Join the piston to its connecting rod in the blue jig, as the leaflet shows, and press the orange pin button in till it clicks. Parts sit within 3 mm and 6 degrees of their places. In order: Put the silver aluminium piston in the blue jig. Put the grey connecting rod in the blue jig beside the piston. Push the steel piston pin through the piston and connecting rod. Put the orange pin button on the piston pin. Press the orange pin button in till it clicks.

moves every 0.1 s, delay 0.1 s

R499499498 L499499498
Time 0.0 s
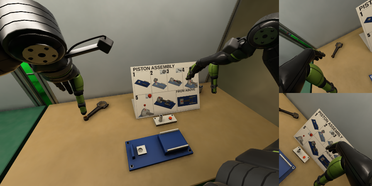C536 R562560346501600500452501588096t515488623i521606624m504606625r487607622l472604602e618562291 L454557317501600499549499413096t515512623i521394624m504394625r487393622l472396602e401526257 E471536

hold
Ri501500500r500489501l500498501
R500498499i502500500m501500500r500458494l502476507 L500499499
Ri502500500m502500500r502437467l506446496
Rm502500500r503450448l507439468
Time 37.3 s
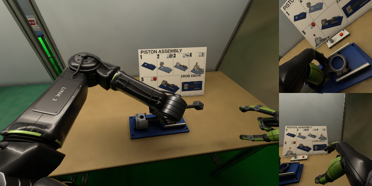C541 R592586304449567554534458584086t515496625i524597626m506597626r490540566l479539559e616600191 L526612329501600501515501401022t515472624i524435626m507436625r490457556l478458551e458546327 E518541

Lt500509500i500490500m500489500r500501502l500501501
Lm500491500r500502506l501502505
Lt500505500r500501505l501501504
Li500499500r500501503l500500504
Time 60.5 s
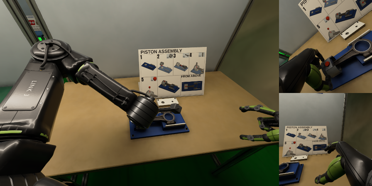C541 R593586304448567554534459584086t515496625i524597626m506597626r490540566l479539559e616600191 L502601322499600504514504401044t516488617i513402622m506456574r490460566l478461560e438534324 E518541

L487464503t500523507i502492502e478482490
L479465505t499514500e468485487
L472468508t499505499e460489485
L469473509
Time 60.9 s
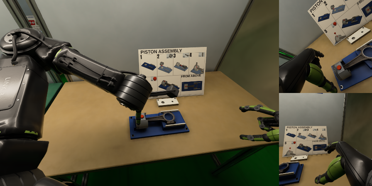C541 R593586305448567554534458584086t515496625i524597626m506597626r490540566l479539559e616600191 L495587324499600504514504401072t515512623i515394623m506456574r490460566l478461560e425528319 E518541

L473482508i500501500
L480491506
L489496503
hold
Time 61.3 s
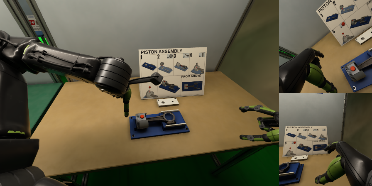C541 R593586305449567554534458584086t515496625i524597626m506597626r490540566l479539559e616600191 L486582327499600503514504401072t515512623i515395623m506456574r490460566l478461560e415529314 E518541

hold
hold
hold
hold
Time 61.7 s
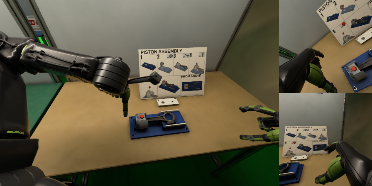C541 R593586305449567554534458584086t515496625i524597626m506597626r490540566l479539559e616600191 L486582327499600504514504401072t515512623i515395623m506456574r490460566l478461560e415529314 E518541

hold
hold
hold
hold
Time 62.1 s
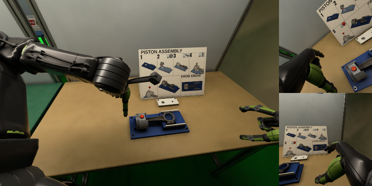C541 R593586305449567554534458584086t515496625i524597626m506597626r490540566l479539559e616600191 L486582327499600504514504401072t515512623i515395623m506456574r490460566l478461560e415529314 E518541

hold
hold
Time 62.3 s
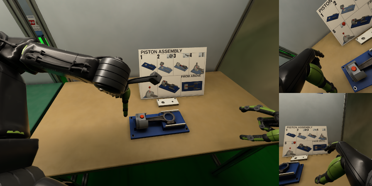C541 R593586305449567554534458584086t515496625i524597626m506597626r490540566l479539559e616600191 L486582327499600504514504401072t515512623i515395623m506456574r490460566l478461560e415529314 E518541

hold
hold
hold
hold
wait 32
done
